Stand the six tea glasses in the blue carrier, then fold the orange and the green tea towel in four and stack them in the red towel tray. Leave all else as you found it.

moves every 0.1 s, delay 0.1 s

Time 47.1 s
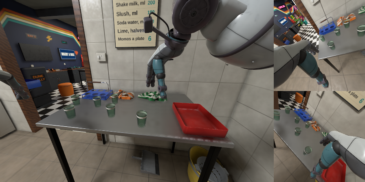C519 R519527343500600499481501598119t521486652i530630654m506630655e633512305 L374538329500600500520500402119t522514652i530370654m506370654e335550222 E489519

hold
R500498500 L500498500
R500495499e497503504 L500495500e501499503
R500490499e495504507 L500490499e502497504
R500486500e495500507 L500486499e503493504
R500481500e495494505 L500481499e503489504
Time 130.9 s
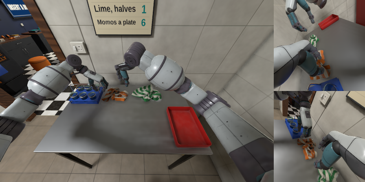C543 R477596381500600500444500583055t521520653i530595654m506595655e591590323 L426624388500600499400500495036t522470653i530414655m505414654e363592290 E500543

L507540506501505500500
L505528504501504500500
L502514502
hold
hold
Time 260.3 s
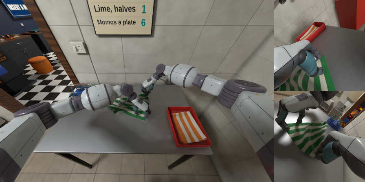C543 R523647403500600500401500485000t518548653i530561654m506564654e610570322 L508655350500600500404501528040t521472653i530413655m506412654e386595309 E500543

hold
hold
Lt500496500i500501500m500501500
Lt500493500i500505500m500505500
hold
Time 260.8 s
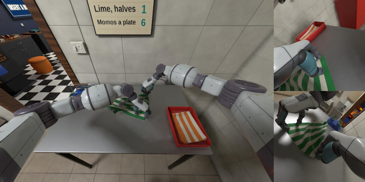C543 R523647403500600500401500485000t518548653i530561654m506564654e611570322 L508655351500600500404500528040t522472653i530413655m506412654e386594310 E500543

Lt500498500i500505500m500505500
Li500505500m500505500
L500505500i500505500m500505500
Li500505500m500505500
Li500506500m500505500
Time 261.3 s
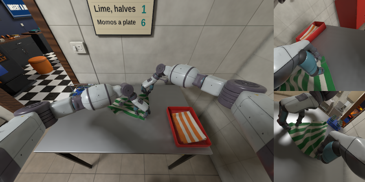C543 R523647403500600500401500485000t518548653i530561654m506564654e610570322 L508655351500600500404500528031t522471654i530420655m506420654e386594310 E500543

Li500506500m500505500
Li500506500m500505500
Li500507499m500505500
Li500507499m500505500
Li500506500m500505500
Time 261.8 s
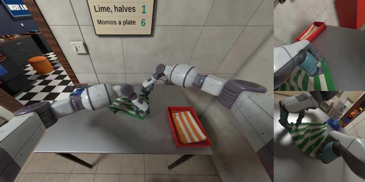C543 R523647403500600500401500485000t518548653i530561654m506564654e610570322 L508655351500600500404500528024t522471654i530427655m506428654e386594310 E500543

Li500505500m500505500
Li500505500m500505500
Li500506500m500505500
Li500506500m500505500
Lt500489498i500505498m500502499
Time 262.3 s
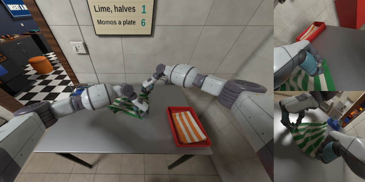C543 R523647403500600500401500485000t518548653i530561654m506564654e610570322 L508655351500600500404500528016t522471654i530435655m506436655e386594310 E500543

Lt501475495i499512495m500505497
Lt503464490i499517492m500508495
Lt503467488i499515492m501509495
Lt503468488i500516492m501508497
Lt504468488
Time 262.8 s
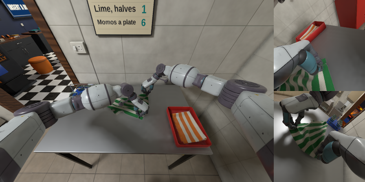C543 R523647403500600500401500485000t518548653i530561654m506564654e611570322 L508655351500600500404500528000t521460653i528444653m506445650e386594310 E500543

hold
Lt503469488
Lt503469488
hold
R500493500 L500495499
R501482500 L501484499
R501470500 L502470499500499500500
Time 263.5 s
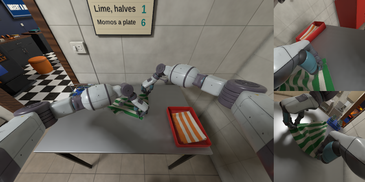C543 R523646403500600500401500485000t518548653i530561654m506564654e611570321 L507655350500600500404500528000t522458652i529442653m507445651e386594309 E500543

R502464498e508481500 L503461496t503469488
R503462495e510479499 L505457494500498500500
R504459495500501500500e512478497 L507455493
R506457494500502500500e513479495 L510453492499498500500
R507456494499502500500e513479495 L512451490499497500500
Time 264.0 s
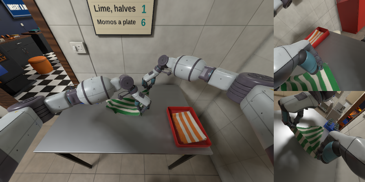C543 R524628402500600501401500485000t518548653i530561654m506564654e616561321 L510635348500600501403500526000t522458652i529441653m507445651e384586313 E500543

R508455493499502500500e513479495 L513450489500497500500
R507456492e512480494 L512451489500497500500
R506453492500502500500e511479494 L512450489500497500500
R507454492e511479493 L513450488499496500500
R508456491499502500500e510480494 L514452487499497500500
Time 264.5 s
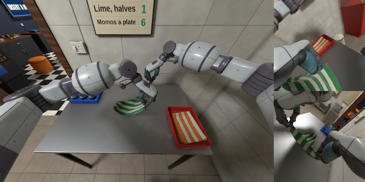C543 R528604398500600501401500489000t518548653i530561654m506564654e623549317 L516609343500600501402500521000t522458652i529441653m507445651e386575318 E500543

R509456491499502500500e510480493 L515451488499497500500
R509455491500502500500e510480492 L516451488500496500500
R509456490500502500500e510481492 L516452486500496500500
R509456489499502500500e510481491 L517453485500496500500
R509457488499503500500e509482492 L518453485499496500500
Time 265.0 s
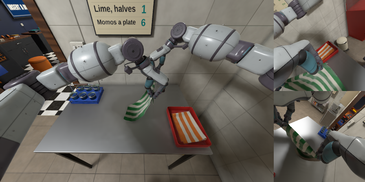C543 R532581393500600501400500492000t518548653i530561654m506564654e628539313 L524584337500600500401500514000t522458652i529441653m507445651e393561325 E500543

R510458487500503500500e510482490 L520454485500495500500
R512460486500503500500e511483489 L521455484500495499500
R512460485500503500500e510483489 L522457483500495499500
R512463485499503500500e510485489 L522460483499495500500
R509469487e508487490 L519466486500495500500
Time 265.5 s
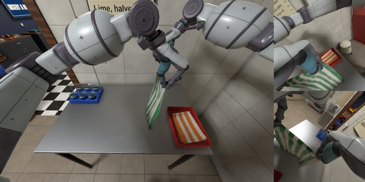C543 R537559386500600501400500497000t518548653i530561654m506564654e634530308 L534560328500600500400500506000t522458652i529441653m507445651e403546332 E500543

R507478490499502500500 L514476489500496500500
R504487495 L508486494
L503495498
R499500501500500500500
R499500501
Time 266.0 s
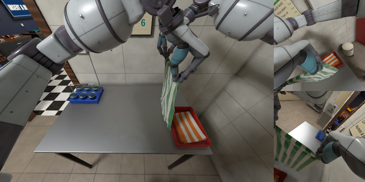C543 R541549382500600500400500500000t518548653i530561654m506564654e637526305 L540549324500600500400500500000t522458652i529441654m507445651e410537335 E500543

hold
hold
hold
R499513500 L498513500
R495527500 L495527500e489514497
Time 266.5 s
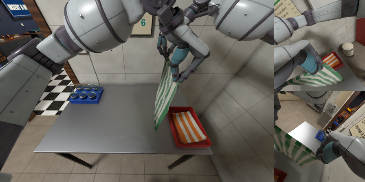C543 R541548382500600500400500500000t518548653i530561654m506564654e637526304 L540549324500600500400500500000t522458652i529441654m507445651e410537334 E500543

R485538500 L484537501
R473537500e493513509 L473536502
R461532500e486508514 L461532500
R453525500e481505518 L453526500
R451521500e478504519 L451521500
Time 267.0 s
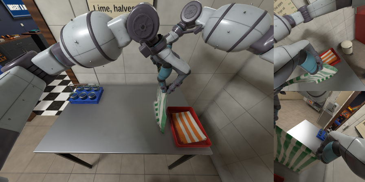C543 R530565381500600499400500500000t518548653i530561654m506564654e634532307 L530565323500600500400500500000t522458652i529441654m507445651e397547329 E500543

R453525499e477507520 L453524499
R456525500e477508519 L456525500
R457528500e476510519 L457528501
R457529500e475510518 L457529501
R457529500e474510517 L457529501
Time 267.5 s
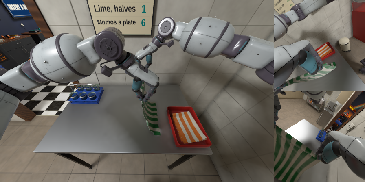C543 R504579382501600500400501500000t518548653i530561654m506564654e619536320 L504579323500600500400500500000t522458652i529441654m507445651e369558310 E500543

R457530499e473511517 L457530500
R458530499e472512517 L457530500
R458530500e471513516 L457530500
R458530501e470512515 L457530500
R458530500e468513514 L458530500
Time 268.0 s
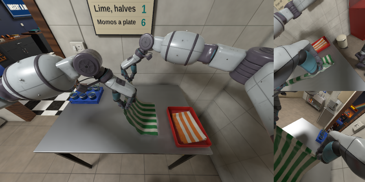C543 R484593382501600499400501500000t518548653i530561654m506564654e607541327 L484593323500600500400500500000t522458652i529441654m507445651e354563293 E500543

R458530499e467514514 L458531500
R457530499e466513513 L457530501
R458531500e465514512 L457531500
R458530501e464515510 L457529500
R458530500e463515509 L458530500
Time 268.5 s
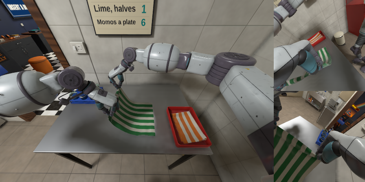C543 R462609381501600499400501500000t518548653i530561654m506564654e589547334 L462609323500600500400500500000t522458652i529441654m507445651e340563270 E500543

R458530500e462516508 L458530500
R460529500501500501500e463516506 L460529500
R467523500e469513504 L467523500
R476517500e477509502 L476517501
R488510500 L488509500
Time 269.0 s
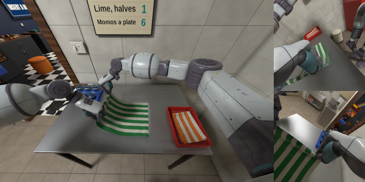C543 R442623381500600499400500500000t518548653i530561654m506564654e570555338 L441624323500600500400500500000t522458652i529441654m507445651e333559253 E500543

L496503500
hold
hold
hold
hold
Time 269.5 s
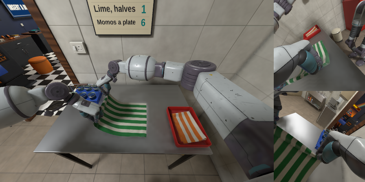C543 R438626382500600500400500500000t518548653i530561654m506564654e566557338 L438626324500600500400500500000t522458652i529441654m507445651e332559251 E500543

R499500500
R499499500
hold
hold
hold
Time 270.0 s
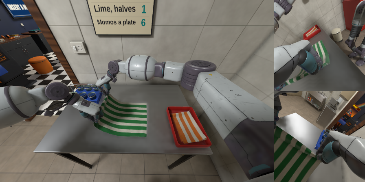C543 R438626382500600500400500500000t518548653i530560654m506564654e566557338 L438626324500600500400500500000t522458652i529441654m507445651e332559251 E500543

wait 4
R512499500500501498500 L510499499500501498500
R525498500500502496500 L520497499500502496500
R537496500500503494500e525485498 L530496498500503494500
R543496500499504493500e528482497 L535496498500503493500
R545498500499503493500e528483496 L538498497500503492500
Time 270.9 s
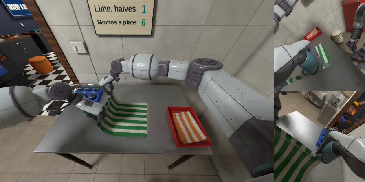C543 R447625381505600500400505503000t518548653i530561654m506564654e573553338 L445625323505600500400505503000t522458652i529441653m507445651e334561254 E500543

R544500500499503492500 L538500497499503492500
R543503499499502491500 L539503497499502492500
R543505498499501491500 L541506497500501491500e513518520
R543509497499500491500 L542509496500501491500
R543510497499500491500e519490494 L542510496500500491500
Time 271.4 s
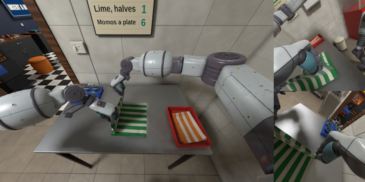C543 R470625381519598499402519507000t518548653i530561654m506564654e587547335 L466626322519598498402519507000t522458652i529441653m507445651e339570264 E500543

R541512498499500491500 L541511496499500491500
R539512498499500492500 L539513497500500492500
R536516497499500493500 L536516497500500493500
R534518498499500494500e515500495 L534517498500499494500
R531519498500500495500 L531519497500499495500e516520512
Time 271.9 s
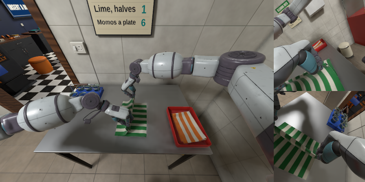C543 R492632379532595498405532507000t518548653i530561654m506564654e597545332 L487632320532595497406532507000t522458652i529442653m507445651e348583274 E500543

R529519498500500495500 L529520497500500495500e516519511
R528518498500500496500 L528519498500500496500
R526521498499500497500 L526521498500499497500
R521522499 L520522498
R514521500500500500500 L513522499501500501500
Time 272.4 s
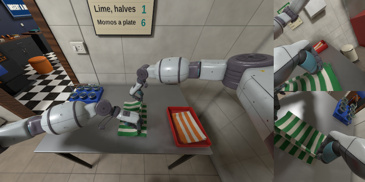C543 R507642378539592497408539507000t518548652i530561654m506564654e604547329 L503642319539592497408539507000t522458652i529442653m507445651e357594280 E500543

R507518500501500503500 L506519499501500503500
R501514499501500505500 L501514500500500505500
R499508500501500507500 L499509500500500506500
R499505500501500507500 L499505499501500507500
R500504500501500507500 L499503499501499508500
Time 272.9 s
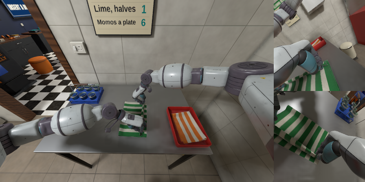C543 R510650378533594498406533507000t518548653i530561654m506564654e609553326 L506651319533594497406533507000t522458652i529442653m507445651e361597283 E500543

R498502500500500507500 L498502500501500508500
R499504500500500507500e509507494 L498503500500500507500e504494511
R499504500501500507500 L498503500500500507500
R498503500501500507500 L499502500501500507500
R498503500500500508500 L499503500501500507500
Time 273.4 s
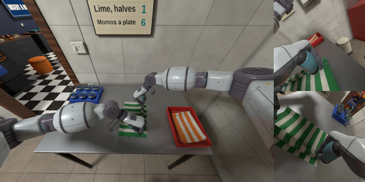C543 R509652378521598499403521507000t518548653i530561654m506564654e614557322 L505652319521598498402521507000t522458652i529441653m507445651e363595288 E500543

R499503500500500508500 L499503500500500507500
R500503500501500507500 L499503500500500507500
R499503500501500507500 L499503500501500508500
R499503501501500507500 L499503500501500507500
R499503501500500507500 L499503500500500507500
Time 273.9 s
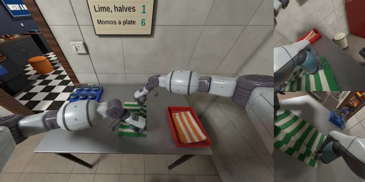C543 R508653378508600500401508507000t518548653i530561654m506564654e618563319 L504654319508600499401508507000t522458652i529441654m507445651e366594292 E500543

R499503501501500506500 L498503500500499506500
hold
hold
R499502501500500501500
hold
